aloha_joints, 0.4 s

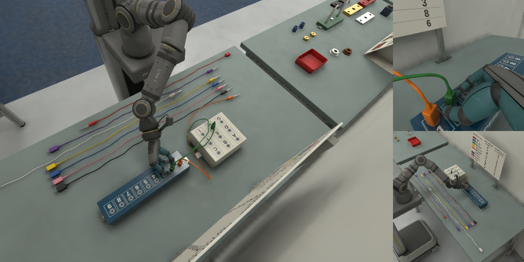R joints -18 62 -56 102 -37 -40 135, 610 -205 64, 67 35 -66, 45 -89 -2, 11, tips 15 23 104, 14 55 105, 5 38 52. Torso joints 577. Base. Camera 804 -329 747, -33 36 -87, 62 78 10
[-0.315, 1.076, -0.979, 1.774, -0.645, -0.699, 2.362, 0.14, 0.015, 0.023, 0.104, 0.014, 0.055, 0.105, 0.005, 0.038, 0.052, 0.577, 0.000, 0.000, 0.000]

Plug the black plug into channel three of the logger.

[-0.319, 1.061, -0.986, 1.791, -0.655, -0.706, 2.360, 0.17, 0.013, 0.021, 0.104, 0.013, 0.057, 0.105, 0.005, 0.037, 0.060, 0.577, 0.000, 0.000, 0.000]
